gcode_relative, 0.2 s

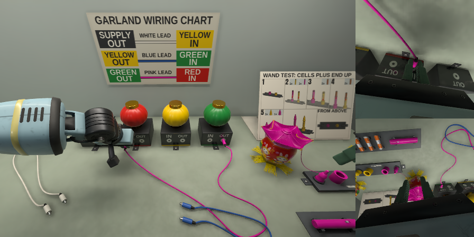R 428 -379 1022, 26 5 -97, -18 98 1, 30. L 618 206 865, 50 1 -87, -2 100 0, 11. Base. Camera 220 0 1273, 82 0 -58, 0 -100 0

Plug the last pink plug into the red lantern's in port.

T2 G91 G1 X6.2 Y-0.6 Z0.8 A0.0 B0.0 C0.0 S0.0
